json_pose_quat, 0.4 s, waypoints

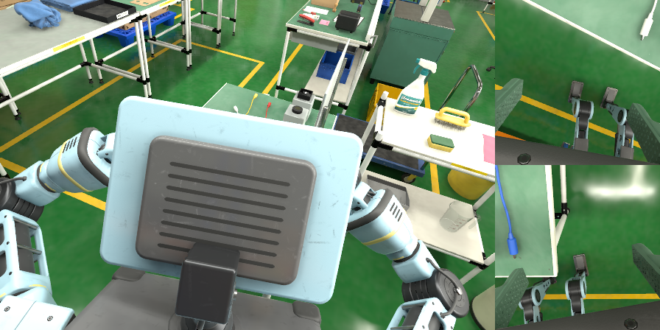R 506 -219 133, 0 0 -100, 0 -100 0, 110. L 451 232 186, 0 0 -100, 0 -100 0, 110. Base. Camera -2 -33 816, 73 5 -69, 16 -98 10
{"right": {"position": [0.506, -0.219, 0.133], "rotation": [0.000, -1.000, 0.000, -0.001], "gripper": 0.110}, "left": {"position": [0.451, 0.232, 0.186], "rotation": [0.000, -1.000, -0.001, 0.000], "gripper": 0.110}, "base": [0.000, 0.000, 0.000]}

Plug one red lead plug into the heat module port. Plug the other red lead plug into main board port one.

{"base": [-0.007, 0.041, -0.053]}
